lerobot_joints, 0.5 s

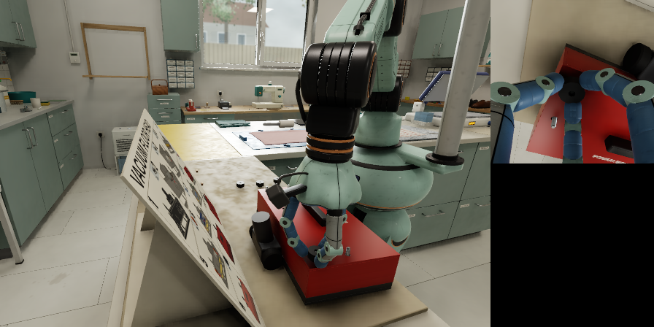R joints -41 51 62 -3 62 144, 482 429 102, 0 1 -100, -20 -98 0, 21, tips 0 -18 147, 17 7 146, -16 10 146. Torso joints 311. Base. Camera 690 705 353, -30 -90 -33, -95 31 2
{"j1.pos": -41.2, "j2.pos": 51.5, "j3.pos": 62.4, "j4.pos": -3.4, "j5.pos": 62.3, "j6.pos": 144.2, "grip.pos": 15, "thumb_x.pos": 0.0, "thumb_y.pos": -17.7, "thumb_z.pos": 146.9, "index_x.pos": 16.9, "index_y.pos": 6.8, "index_z.pos": 146.2, "middle_x.pos": -16.1, "middle_y.pos": 10.2, "middle_z.pos": 145.9, "t1.pos": 310.7, "forward.pos": 0.0, "left.pos": 0.0, "turn_left.pos": 0.0}

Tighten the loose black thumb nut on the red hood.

{"j1.pos": -41.3, "j2.pos": 51.3, "j3.pos": 62.7, "j4.pos": -3.9, "j5.pos": 62.0, "j6.pos": 151.2, "grip.pos": 4, "thumb_x.pos": 0.0, "thumb_y.pos": -12.0, "thumb_z.pos": 144.5, "index_x.pos": 11.6, "index_y.pos": 7.7, "index_z.pos": 144.6, "middle_x.pos": -13.3, "middle_y.pos": 5.8, "middle_z.pos": 144.2, "t1.pos": 310.6, "forward.pos": -0.1, "left.pos": 0.1, "turn_left.pos": 0.0}
